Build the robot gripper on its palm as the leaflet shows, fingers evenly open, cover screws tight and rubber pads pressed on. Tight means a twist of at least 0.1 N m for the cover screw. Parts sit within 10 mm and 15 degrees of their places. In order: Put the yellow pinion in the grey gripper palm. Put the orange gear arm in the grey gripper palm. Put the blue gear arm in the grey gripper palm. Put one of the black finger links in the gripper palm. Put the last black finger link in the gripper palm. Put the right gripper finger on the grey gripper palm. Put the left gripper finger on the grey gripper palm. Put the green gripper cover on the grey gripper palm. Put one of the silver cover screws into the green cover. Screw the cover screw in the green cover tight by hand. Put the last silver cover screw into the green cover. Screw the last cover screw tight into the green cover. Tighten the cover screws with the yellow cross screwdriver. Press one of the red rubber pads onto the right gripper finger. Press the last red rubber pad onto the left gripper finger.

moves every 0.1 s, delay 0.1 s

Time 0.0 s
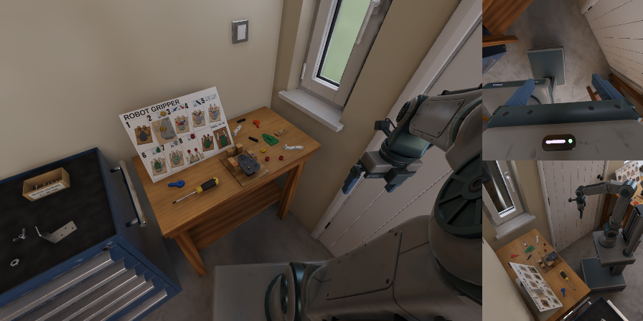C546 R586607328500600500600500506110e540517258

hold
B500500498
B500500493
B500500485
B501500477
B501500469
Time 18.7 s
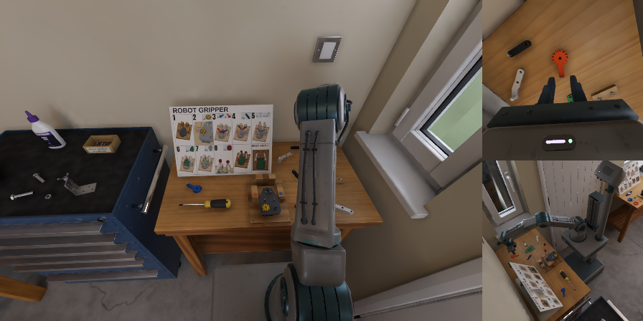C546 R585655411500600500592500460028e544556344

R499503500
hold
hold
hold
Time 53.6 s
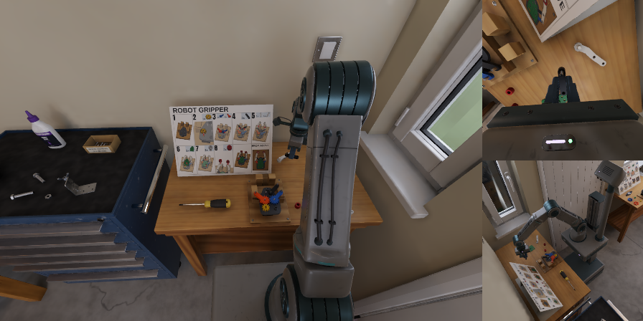C546 R551645394500600500534500594012e537535323

R458500455499515500500
R458501455499514500500
R459501456500514500500
R463502460500513500500
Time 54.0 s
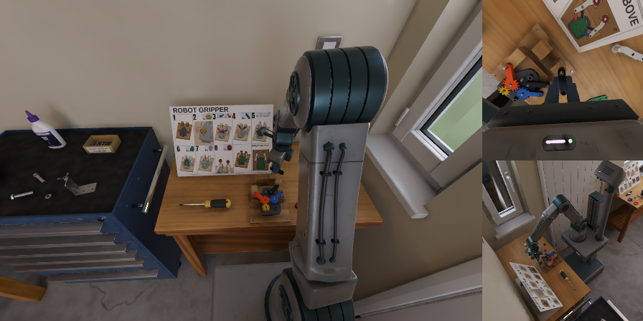C546 R533645375500600500554500584012e529527309

R472505470499510501500
R482509481499506501500
R491509491500503500500
R497506497500501500500
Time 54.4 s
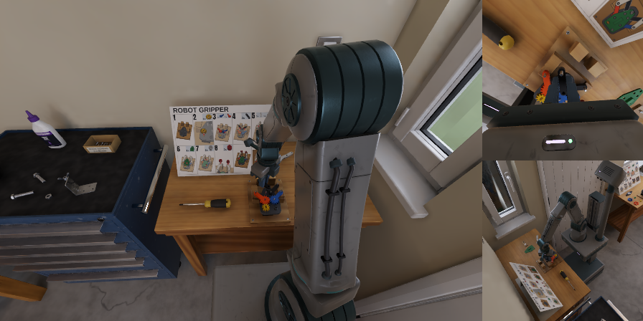C546 R520648361500600500566500575012e526524301

R500503499
hold
hold
hold
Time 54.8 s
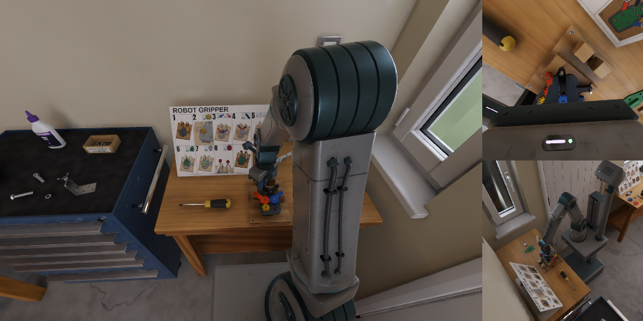C546 R519649360500600500567500575012e525524302

hold
R500501501500501500500
R499502501
R499503500
R500502500
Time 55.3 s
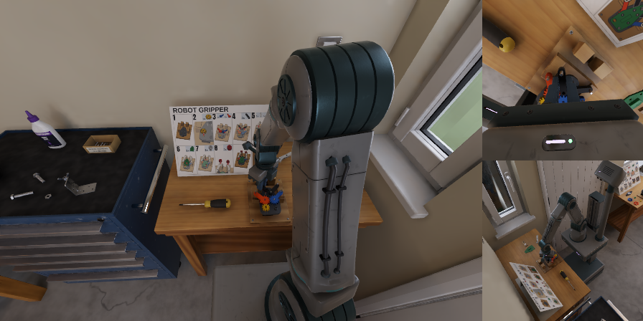C546 R519650360500600500567500574012e525524302

R500502500
R500502500
R500502500
R500502500
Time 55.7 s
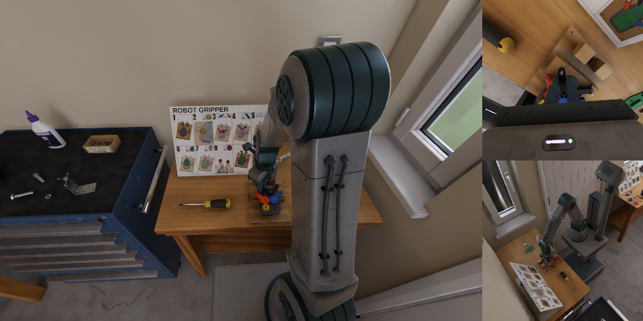C546 R519651360500600500567500574012e525525303

R500503500
R500504500
R500505500
R500505500
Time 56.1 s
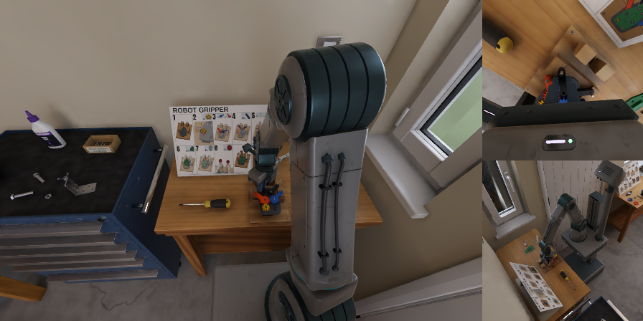C546 R519652360500600500567500574012e524525304

R500505500
R500504500
R500503500
R500502500500500500510
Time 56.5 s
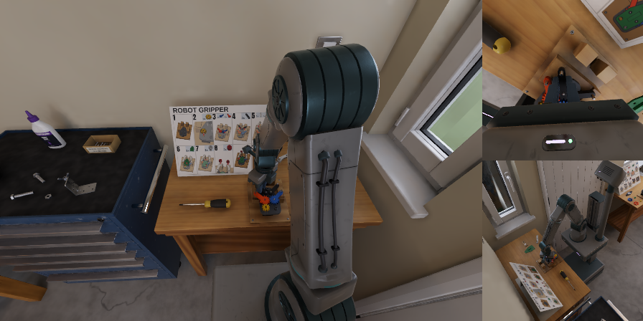C546 R519654360500600500567500574012e524526306

R500501500500500500505
hold
hold
hold
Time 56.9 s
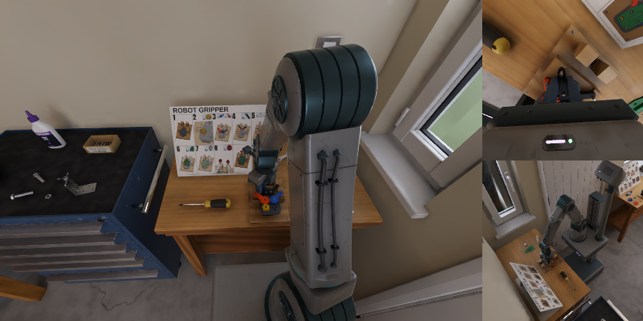C546 R519655360500600500567500574017e524526306

hold
R500495500
R501489501500499500500
R505480504500496500500
R510476510500491500500
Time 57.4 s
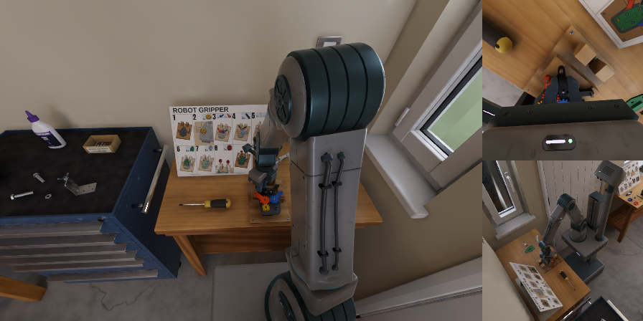C546 R519651361500600500566500575017e524525305

R519481520500482500500
R527491530500475500512
R532497539500471500500
R534499544500468500500
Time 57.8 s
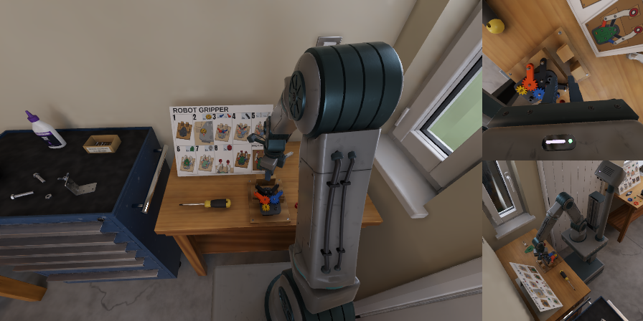C546 R528645371500600499541500591029e529525305

R534500547501467500500
R534501550501467500500
R534500553500467500500e518524536
R533500556500468500500
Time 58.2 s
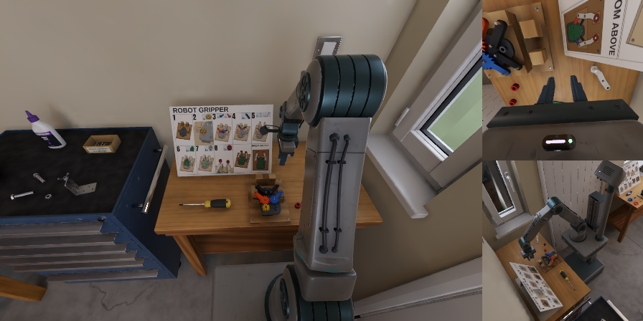C546 R543645392500600499493501600029e536532319

R532504558501469500500
R530510555501471500500
R522521542501478500500
R513529528501486500500
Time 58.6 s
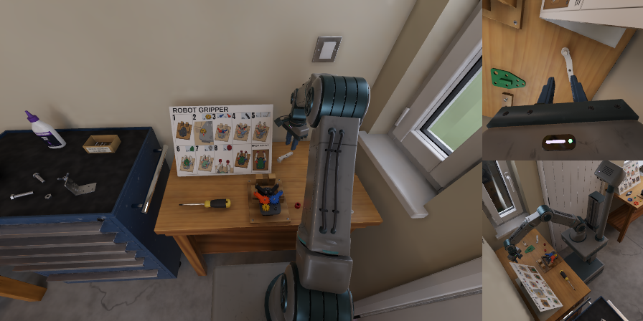C546 R556648416500600499451501587029e546547336

R506525514
R502517505501498500500
R499508500
hold
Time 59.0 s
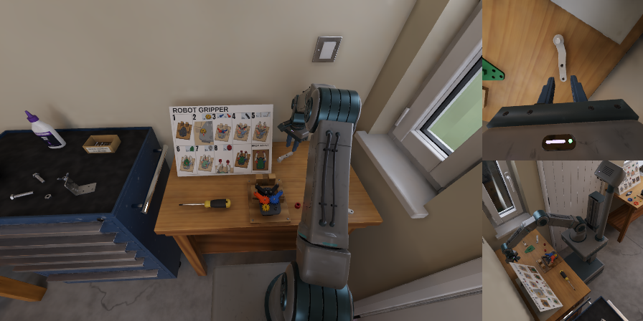C546 R559657421500600499443500582029e550556344

hold
hold
R500502500
R500505500
R499512500
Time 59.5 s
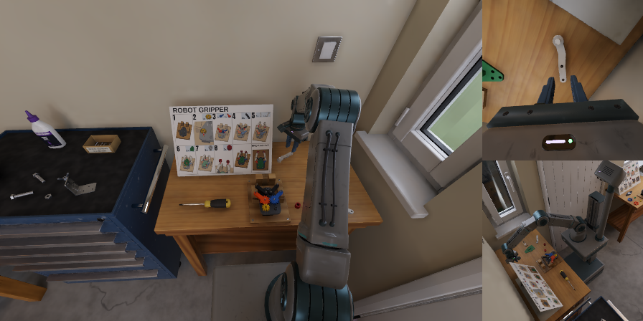C546 R559658421500600500443500582029e550557344

R499517499
R499519500
R500517500
R500511500
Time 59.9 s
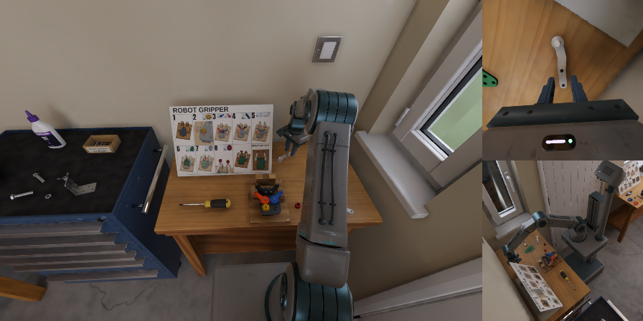C546 R559664421500600500443500582029e550559346

R500506500
hold
R500500500
R500499500500499500471
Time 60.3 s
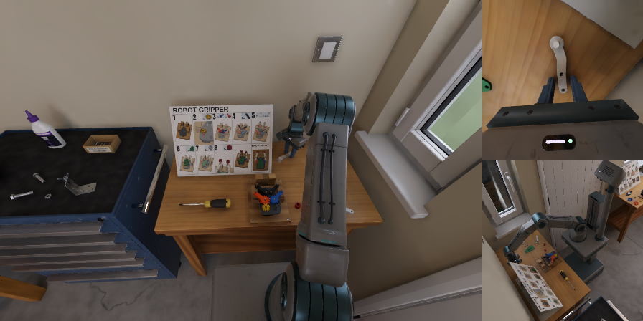C546 R558668421500600500443500582029e550561347

hold
hold
hold
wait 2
R500495500
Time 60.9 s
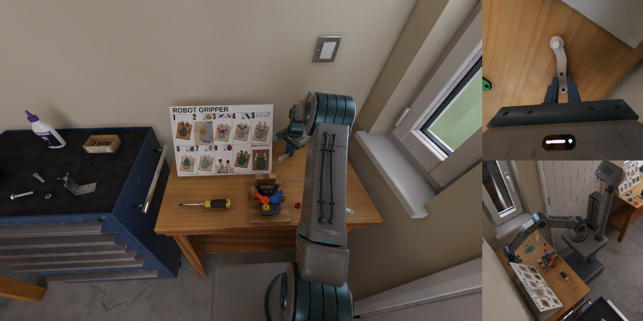C546 R558667421500600500442500582014e550561347

R500488499500501500500
R501474494500503500500
R501461487500507500500
R500453471500519500500e487460470
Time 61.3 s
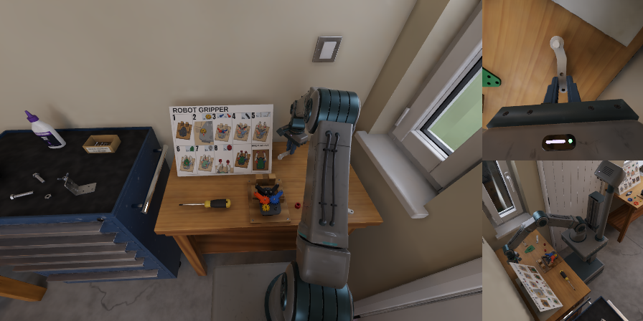C546 R559659419500600500445500584014e550557344

R496455456500531500500
R488465446500542500500
R483478442499548500500
R478490443498551501500
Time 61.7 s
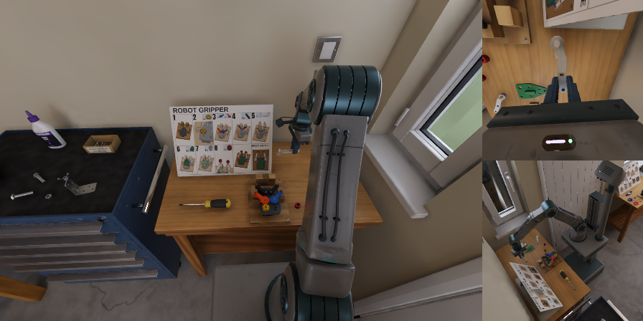C546 R556642400500600501493499600014e543539328

R476497444499552501500
R474500446499552500500
R473501448499551500500
R474504453499547501500
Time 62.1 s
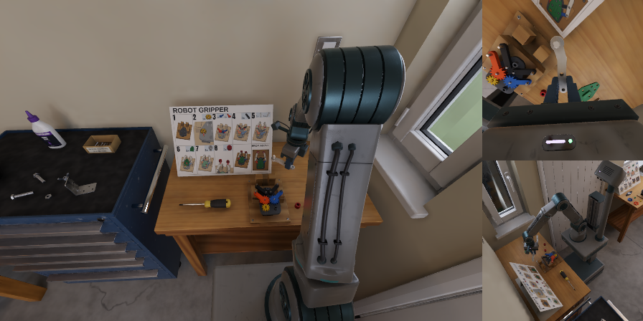C546 R545641377500600501565499576014e534527310

R478508460499540501500
R485513473499528500500
R492517485500516500500
R497514495
